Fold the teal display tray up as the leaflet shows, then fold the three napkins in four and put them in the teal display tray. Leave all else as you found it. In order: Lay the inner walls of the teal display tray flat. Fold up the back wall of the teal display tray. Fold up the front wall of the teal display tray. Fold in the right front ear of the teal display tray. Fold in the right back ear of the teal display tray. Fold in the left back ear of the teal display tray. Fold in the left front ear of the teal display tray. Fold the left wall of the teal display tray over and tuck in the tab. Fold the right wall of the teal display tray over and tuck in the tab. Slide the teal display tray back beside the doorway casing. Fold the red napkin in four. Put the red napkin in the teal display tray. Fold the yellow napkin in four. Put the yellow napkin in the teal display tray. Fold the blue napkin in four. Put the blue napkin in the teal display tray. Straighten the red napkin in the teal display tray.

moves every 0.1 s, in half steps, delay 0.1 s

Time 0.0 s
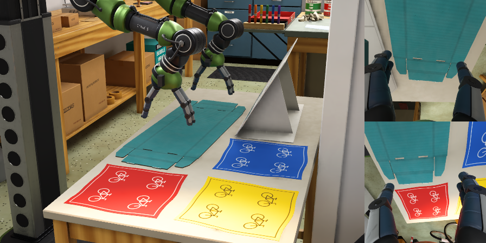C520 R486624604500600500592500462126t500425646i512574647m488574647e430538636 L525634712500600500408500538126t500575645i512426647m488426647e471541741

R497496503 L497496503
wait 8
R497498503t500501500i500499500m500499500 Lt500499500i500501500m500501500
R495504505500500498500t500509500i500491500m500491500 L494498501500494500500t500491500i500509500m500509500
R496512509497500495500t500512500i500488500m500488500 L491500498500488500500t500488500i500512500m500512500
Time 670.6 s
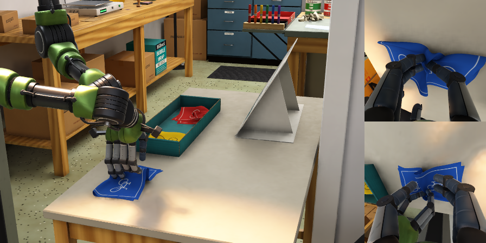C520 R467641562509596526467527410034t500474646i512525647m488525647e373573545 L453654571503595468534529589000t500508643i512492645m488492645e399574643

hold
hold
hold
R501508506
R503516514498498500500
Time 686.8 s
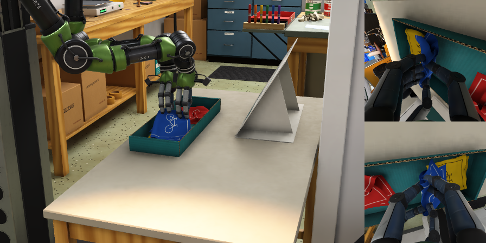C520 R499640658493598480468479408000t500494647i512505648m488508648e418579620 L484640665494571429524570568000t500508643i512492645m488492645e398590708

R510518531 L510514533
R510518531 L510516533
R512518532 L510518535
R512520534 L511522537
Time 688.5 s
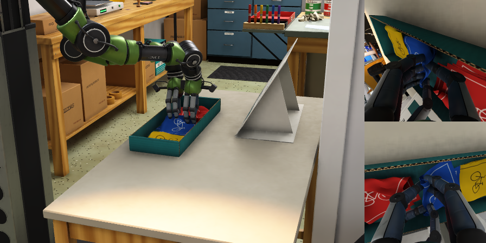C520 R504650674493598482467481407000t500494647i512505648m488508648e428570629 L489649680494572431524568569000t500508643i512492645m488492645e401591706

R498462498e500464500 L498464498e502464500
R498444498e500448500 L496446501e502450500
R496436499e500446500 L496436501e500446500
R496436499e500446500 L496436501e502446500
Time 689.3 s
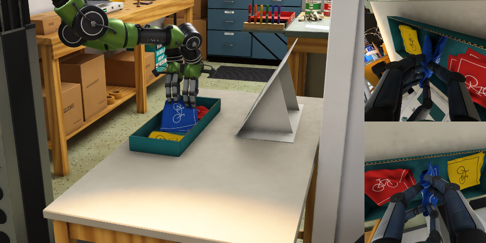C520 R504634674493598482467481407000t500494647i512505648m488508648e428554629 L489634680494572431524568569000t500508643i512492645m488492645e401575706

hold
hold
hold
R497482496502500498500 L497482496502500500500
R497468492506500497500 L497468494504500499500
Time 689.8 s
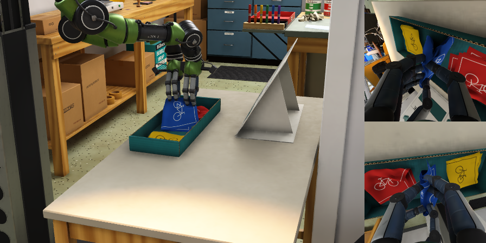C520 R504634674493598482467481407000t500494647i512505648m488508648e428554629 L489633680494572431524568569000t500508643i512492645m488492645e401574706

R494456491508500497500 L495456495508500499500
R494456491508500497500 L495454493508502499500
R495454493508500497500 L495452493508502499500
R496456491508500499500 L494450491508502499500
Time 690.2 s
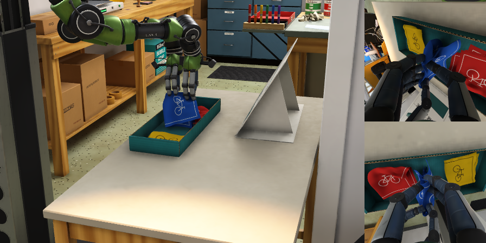C520 R504628673495599485467485407000t500494647i512505648m488508648e424557626 L489627679495575434525565571000t500508643i512492645m488492645e401574706

R492452481508500499500 L491448481508502499500
R488450470509500496500 L486448468510502498500
R483446460509500496500 L483450460510502498500
R479450453509500496500 L480452455512502498500
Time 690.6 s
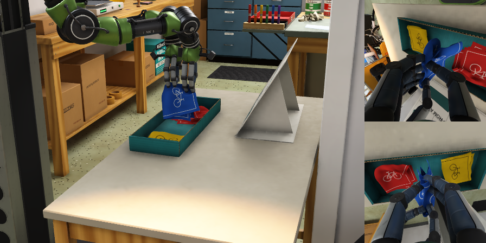C520 R503619670497600491467491406000t500494647i512505648m488508648e419562621 L488618676495578438526561575000t500508643i512492645m488492645e400574707

R478460445509500496500 L478460447510502498500
R474472438509500496500 L475470440510500498500
R473482432508500499500 L474478436508500499500
R471486430508500499500 L471482432508500499500
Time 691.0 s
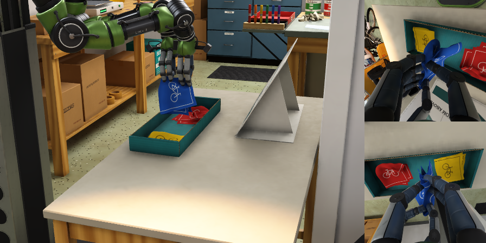C520 R500613662499600497467496406000t500494647i512505648m488508648e414565616 L485612668495582443527556578000t500508643i512492645m488492645e401574709

R471490430 L471488430
R471496430504500499500 L471496430504502499500
R473498430 L473498432
R473498432502500500500 L473498432
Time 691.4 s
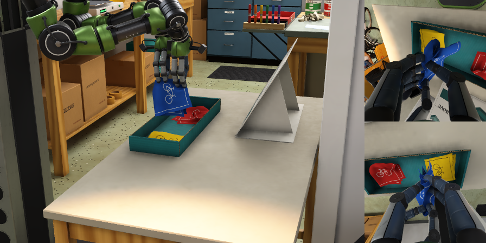C520 R495611648500600501467501406000t500494647i512505648m488508648e406569609 L480610655496584447528552581000t500508643i512493645m488492645e404574710

R473498432502500500500 L473498432502500500500
R473498432 L473498432
R473498432502500500500 L473498432
R473498430 L473496432
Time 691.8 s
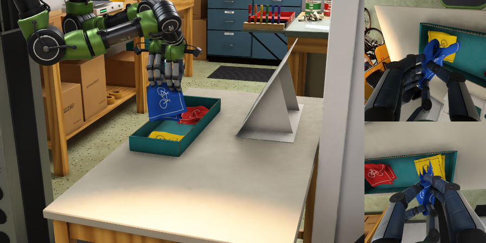C520 R491611637500600502467502406000t500494647i512505648m488508648e400571605 L476610643496585448528551581000t500508643i512493645m488492645e407575709

R473498432502500498500 L473496432502502500500
R474500436 L474498436
R482500455 L480500455
L488500478
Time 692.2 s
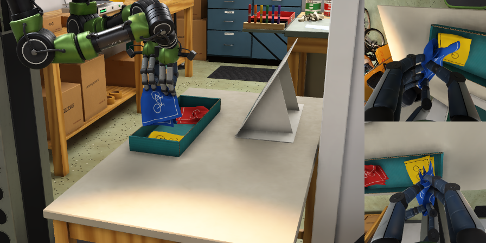C520 R487611626502600503467503406000t500494647i512505648m488508648e396572603 L472610633496586449529550582000t500508643i512493645m488492645e411575707

hold
R498498500
hold
hold
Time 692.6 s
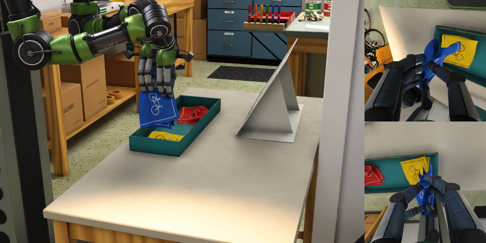C520 R486611623501600503467503406000t500494647i512505648m488508648e395573602 L471610630496586449529550582000t500508643i512493645m488492645e412575706

hold
hold
R500498502
hold
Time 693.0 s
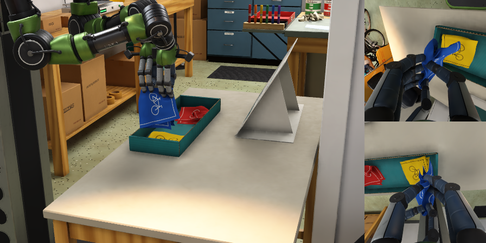C520 R486611623501600503467503406000t500494647i512505648m488508648e395573602 L471610630496586449529550582000t500508643i512493645m488492645e412575706

hold
hold
hold
hold
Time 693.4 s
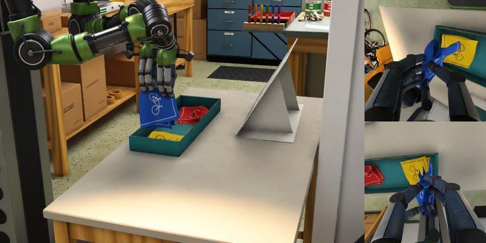C520 R487611623501600503467503406000t500494647i512505648m488508648e395573602 L471610630496586449529550582000t500508643i512493645m488492645e412575706

hold
hold
B500498500
B500491500
B500478500
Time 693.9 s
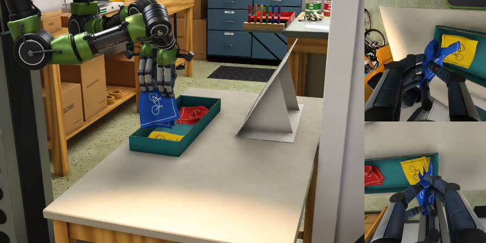C520 R486611623501600503467503406000t500494647i512505648m488508648e395573601 L471610630496586449529550581000t500508643i512493645m488492645e411575705

B500465500
R494498489502500500500 B500453499
B500445499
B500439499
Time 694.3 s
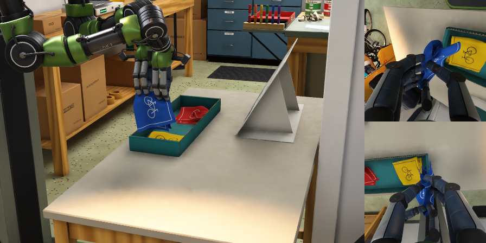C520 R482611612501600503467503406000t500494647i512505648m488508648e391573590 L467610618496585448529551581000t500508643i512493645m488492645e408575693

B500438499
B500439499
B500443499
B500450499
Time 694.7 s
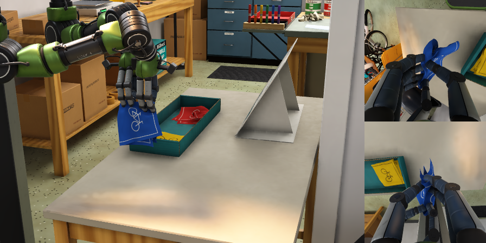C520 R473611586501600503466504406000t500494647i512505648m488508648e382573565 L458610592496586449529550582000t500508643i512493645m488492645e399575669

B500459500
B500471500
B500484500
hold
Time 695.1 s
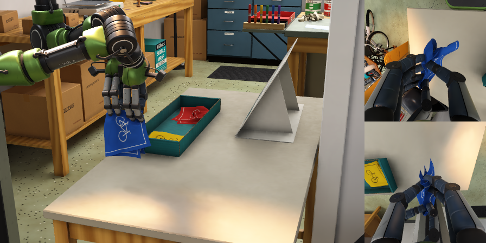C520 R467611567501600504466504406000t500494647i512505648m488508648e376573547 L452610574496586449529550582000t500508643i512493645m488492645e393575651

hold
hold
hold
hold
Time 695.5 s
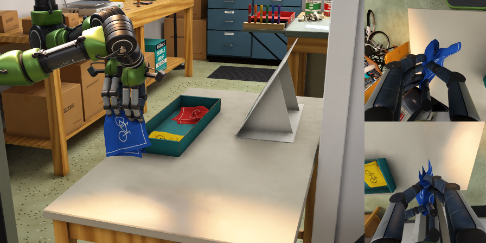C520 R467611569501600503466503406000t500494647i512505648m488508648e376573548 L452610576496586448529550581000t500508643i512493645m488492645e393575651

hold
hold
hold
hold
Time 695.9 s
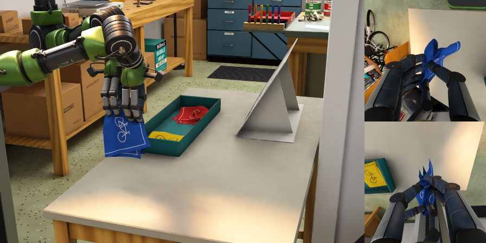C520 R467611568501600503466504406000t500494647i512505648m488508648e376573547 L452610574496586449529550581000t500508643i512493645m488492645e393575651

hold
hold
hold
hold
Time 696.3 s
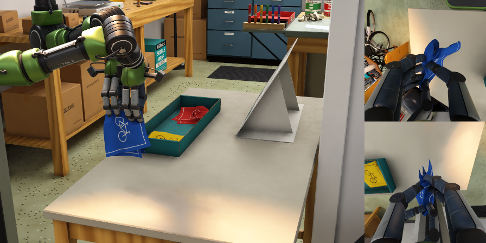C520 R467611568501600503466503406000t500494647i512505648m488508648e376573547 L452610575496586449529550581000t500508643i512493645m488492645e393575651

hold
R496510491504500497500 L496516491504500497500
R493522483507500497500 L492530481507500497500
R489534474509500496500 L491542473509498496500
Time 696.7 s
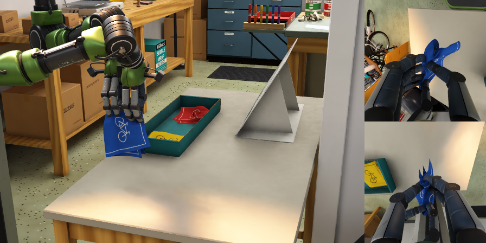C520 R467611568502600504466505406000t500494647i512505648m488508648e375573547 L452611574496586450530549582000t500508643i512493645m488492645e393575650

R489534472511500496500 L491542471511498496500
R489536472511500496500 L492544471511498496500
R491534473511498496500 L492544471511500494500
R492534477511500496500 L492544477509500496500
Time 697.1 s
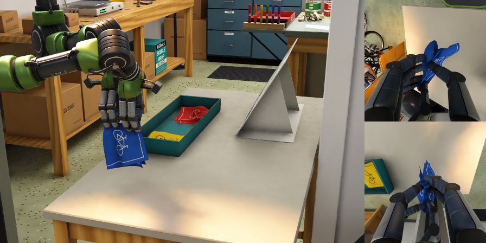C520 R466618563504599511467512406000t500494647i512505648m488508648e371573546 L451619569499590455530543585000t500508643i512493645m488492645e396575647

R490532481509500496500 L492542481509500496500
R489530484509500496500 L491540483509500496500
R490528488509500496500 L493540487511500496500
R496524499 L496534499
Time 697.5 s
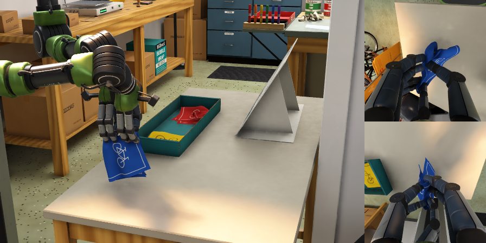C520 R464623560506599516467517407000t500494647i512505648m488508648e370574545 L450626566500592460531538587000t500508643i512493645m488492645e397574645

R502522512 L502528512
R508520521 L506522521
R509518525 L509522527
R509518527 L511520528
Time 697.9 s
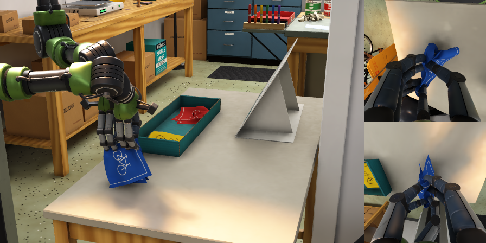C520 R465628561507598519467520408000t500494647i512505648m488508648e370574545 L450632567501593464531534589000t500508643i512493645m488492645e397574645

R511516528 L512520530
R512516530 L512518530
R512514530 L510518531
R508510523 L504512522
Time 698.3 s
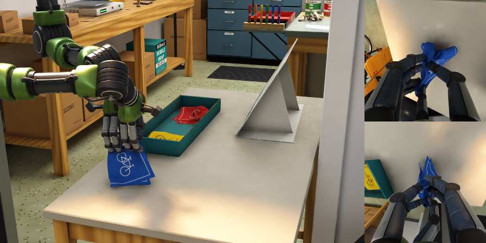C520 R467631566507598519468520408000t500494647i512505648m488508648e372573546 L453635572501593463531534589000t500508643i512493645m488492645e396575647

hold
hold
L498500500
L498500500
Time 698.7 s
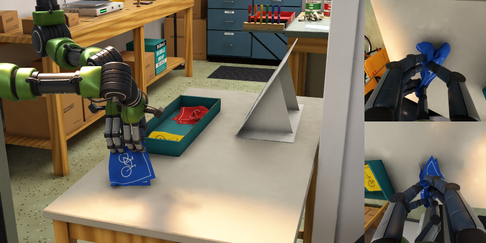C520 R468632568507598519467520408000t500494647i512505648m488508648e372573546 L453636574501593463531534589000t500508643i512493645m488492645e395575648

hold
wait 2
R495504495 L495502495
R493510487 L492506489
R490516481 L489508484
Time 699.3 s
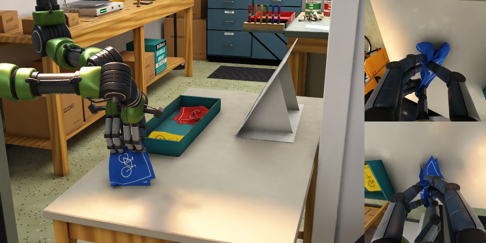C520 R467633567507598519467520408000t500494647i512505648m488508648e372573546 L453637573501593463531534589000t500508643i512493645m488492645e395575648

R492516481 L489510484
R490518481502500500500 L488512482
R490520481 L488514482502500498500
R488522482502500500500 L488516480
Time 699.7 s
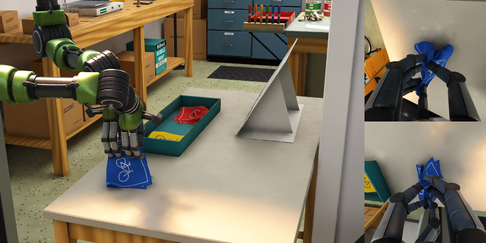C520 R466636564507598520467521408000t500494647i512505648m488508648e371573545 L451639570502593464531534589000t500508643i512493645m488492645e396575646

R489524484502500498500 L488518482
R492528487504500497500 L493522487502500500500
R497532493 L497526494504500499500
R502534498502500500500 L498528500
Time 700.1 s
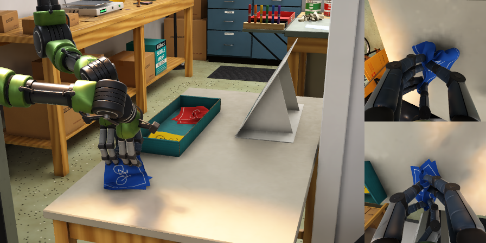C520 R465641562508597522468523408000t500494647i512505648m488508648e371573545 L450643568502594465531532589000t500508643i512493645m488492645e397574644

R502536500502500500500 L498528502
R503532504 L499528506502500500500
R504526509504500499500 L502526510
R505522513 L504524511504500497500
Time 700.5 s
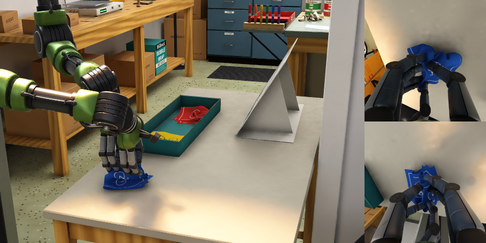C520 R466646562508597523468524408000t500494647i512505648m488508648e373573544 L450647568503594467532531590000t500508643i512493645m488492645e398574643

R503520514 L503522514
R500514510502500498500 L502514510
hold
hold
